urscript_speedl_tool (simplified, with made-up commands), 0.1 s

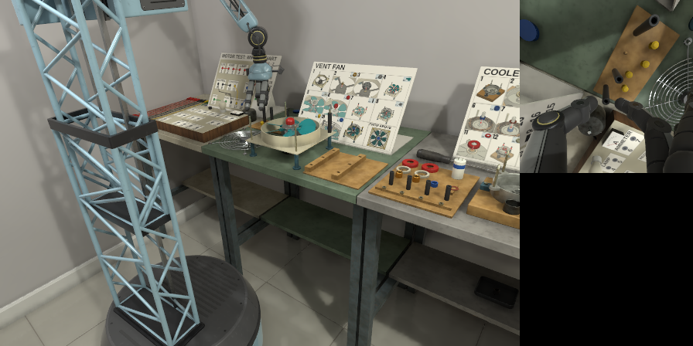R -19 427 1555, 0 100 -1, -30 -1 -95, 28, tips 0 -27 176, 30 125 157, 0 24 178, -30 125 157. Camera 1322, -4 45 89, 100 8 0

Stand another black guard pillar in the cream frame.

speedl(in_tool([-0.006, -0.003, 0.045, 0.00, 0.00, 0.00]), a=5)
rq_move(208)
set_thumb([0.000, 0.000, 0.000])
set_index([0.000, 0.000, 0.000])
set_middle([0.000, 0.000, 0.000])
set_ring([0.000, 0.000, 0.000])
